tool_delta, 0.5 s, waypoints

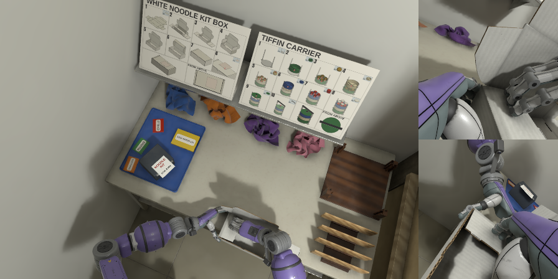R 148 1463 189, 1 99 11, -89 -4 46, 96, tips 15 -21 118, 21 118 118, 4 116 119, -13 116 116. L 67 1500 228, 79 50 -36, -42 0 -91, 96, tips 12 22 117, 22 -112 119, 5 -109 125, -13 -112 117. Base. Camera 2332, 0 92 39, 100 1 0

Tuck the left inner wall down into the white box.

R507504560501501501499t500500500i500496501m500498501r500499500 L499500501500500500500t499485505i500516505m499515501r500500500 B500500500
